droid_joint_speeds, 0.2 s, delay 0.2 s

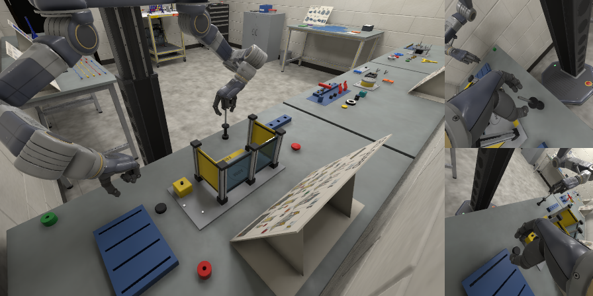R joints 61 66 -84 78 102 -99 -101, 410 -273 132, 0 0 -100, -49 87 0, 38, tips 15 20 124, 24 74 126, 6 73 125, -10 40 66, -22 39 60. L joints 88 50 -91 116 90 -97 -74, 281 207 145, 0 -1 -100, 25 97 -1, 43, tips 16 -20 124, 23 -78 125, 6 -77 125, -10 -40 65, -21 -39 59. Torso joints 631. Base. Camera 875 -306 568, -60 50 -63, 64 77 0

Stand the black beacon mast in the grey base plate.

[0.00, 0.01, 0.01, 0.00, 0.01, -0.01, 0.01, 0.60, 0.000, 0.000, 0.000, 0.000, 0.000, 0.000, 0.000, 0.000, 0.000, 0.000, 0.000, 0.000, 0.000, 0.000, 0.000, 0.10, -0.12, -0.30, -0.22, -0.24, 0.17, -0.28, 0.53, 0.000, 0.000, 0.000, 0.000, 0.000, 0.000, 0.000, 0.000, 0.000, 0.000, 0.000, 0.000, 0.000, 0.000, 0.000, -0.005, 0.000, 0.000, 0.00]
